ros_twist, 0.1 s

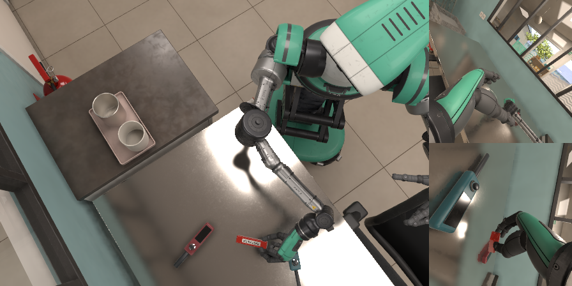R 703 -157 33, 3 -78 -63, 100 4 0, 17, tips 15 30 124, 24 63 126, 7 61 126, -10 41 57, -22 41 51. L 522 144 281, 35 -92 -18, -93 -36 2, 96, tips 15 12 123, 21 -106 124, 4 -106 125, -13 -107 122, -28 -104 102. Camera 705 -310 1194, -25 -6 -97, -19 98 -1

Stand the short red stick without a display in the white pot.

right_twist: {linear: {x: 0.003, y: -0.002, z: 0.013}, angular: {x: 0.00, y: 0.00, z: 0.00}}
right_gripper: {position: 0.002}
right_thumb: {thumb_x: 0.000, thumb_y: 0.000, thumb_z: 0.000}
right_index: {index_x: 0.000, index_y: 0.000, index_z: 0.000}
right_middle: {middle_x: 0.000, middle_y: 0.000, middle_z: 0.000}
right_ring: {ring_x: 0.000, ring_y: 0.000, ring_z: 0.000}
right_little: {little_x: 0.000, little_y: 0.000, little_z: 0.000}
left_twist: {linear: {x: 0.000, y: 0.000, z: 0.000}, angular: {x: 0.00, y: 0.00, z: 0.00}}
left_gripper: {position: 0.096}
left_thumb: {thumb_x: 0.000, thumb_y: 0.000, thumb_z: 0.000}
left_index: {index_x: 0.000, index_y: 0.000, index_z: 0.000}
left_middle: {middle_x: 0.000, middle_y: 0.000, middle_z: 0.000}
left_ring: {ring_x: 0.000, ring_y: 0.000, ring_z: 0.000}
left_little: {little_x: 0.000, little_y: 0.000, little_z: 0.000}
